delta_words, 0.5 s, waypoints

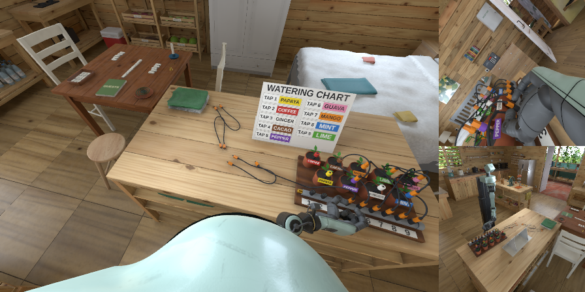R 494 654 227, 72 7 69, 68 9 -72, 11, tips 22 35 128, 23 78 131, 8 52 89, -13 48 79. Base. Camera 1575, 0 79 61, 100 0 0

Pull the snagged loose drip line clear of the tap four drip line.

R left 88 up 83 away 94 tipnear 14 ccw 14 tipright 1 open 1t500500500i500500500m500500500r500500500 B500500500
